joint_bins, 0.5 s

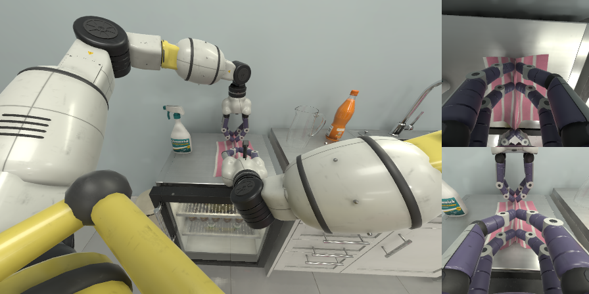R joints 118 -7 -114 116 -154 67 31, 616 307 976, 76 55 -35, 59 -81 0, 0, tips 29 -7 235, 29 11 236, -29 11 235, -29 -11 235. L joints -51 144 45 84 -61 75 -22, 798 441 953, 6 4 -100, 59 -81 0, 0, tips 30 11 235, 29 -14 235, -29 -13 235, -29 12 235. Torso joints 518. Camera 142 53 1400, 66 49 -57, 59 -80 0

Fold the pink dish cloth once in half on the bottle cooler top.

146 151 135 134 143 110 114 0 128 128 128 128 128 128 128 128 128 128 128 128 131 137 148 124 111 140 144 0 128 128 128 128 128 128 128 128 128 128 128 128 127
